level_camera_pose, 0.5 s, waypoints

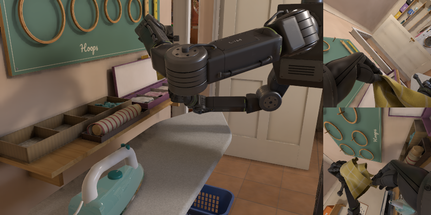R 55 249 1081, -11 -61 -78, -99 0 14, 0, tips 13 39 105, 19 42 106, 4 41 106, -10 38 102, -24 40 92. L 34 96 1063, 21 75 63, -23 67 -71, 0, tips 8 -33 105, 16 -39 104, 5 -43 107, -11 -39 102, -23 -40 92. Base. Camera 1366, 0 30 95, 100 0 0
R514562520489439422401500514000t500500500i500500500m500500500r500500500l500500500 L508524516521575563477567429000t500500500i500500500m500500500r500500500l500500500 B500500500

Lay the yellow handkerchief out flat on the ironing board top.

R518552526480488403402500520000t502522490i497486494m500492495r500501500l500501500 L504526506513578561495562422000t506475489i499512494m499510494
